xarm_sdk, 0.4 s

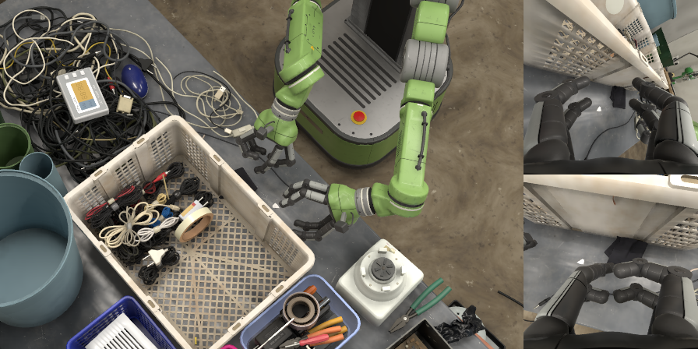R 621 219 75, 60 15 -78, 24 -97 0, 0, tips 0 0 147, 18 11 108, -18 11 108, -18 -11 108. L 642 358 98, 69 -60 -40, -13 -65 75, 60, tips 18 38 147, 18 -38 147, -18 -38 146, -18 38 146. Camera 1145 805 1795, -28 -30 -91, -75 66 1
right.set_servo_cartesian([621.2, 218.8, 75.1, 180.0, -38.4, 13.8])
right.set_gripper_position(0)
right.move_thumb(-0.4, -0.2, 146.6)
right.move_index(18.4, 11.1, 108.4)
right.move_middle(-18.4, 11.0, 108.3)
right.move_ring(-18.4, -10.9, 107.8)
left.set_servo_cartesian([642.4, 358.1, 98.4, 118.4, -31.8, 33.4])
left.set_gripper_position(402)
left.move_thumb(18.3, 37.9, 146.7)
left.move_index(18.4, -37.7, 146.8)
left.move_middle(-18.4, -37.8, 146.2)
left.move_ring(-18.4, 37.7, 146.5)

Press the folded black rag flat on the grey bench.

right.set_servo_cartesian([589.0, 169.6, 117.0, 180.1, -37.7, 14.4])
right.move_thumb(0.1, -0.9, 146.8)
right.move_index(18.4, 11.2, 108.3)
right.move_middle(-18.4, 11.1, 108.2)
right.move_ring(-18.4, -11.0, 107.7)
left.set_servo_cartesian([594.6, 359.4, 147.6, 130.1, -35.6, 27.6])
left.move_thumb(18.3, 38.1, 146.7)
left.move_index(18.4, -38.1, 146.8)
left.move_middle(-18.4, -38.1, 146.2)
left.move_ring(-18.4, 38.1, 146.5)
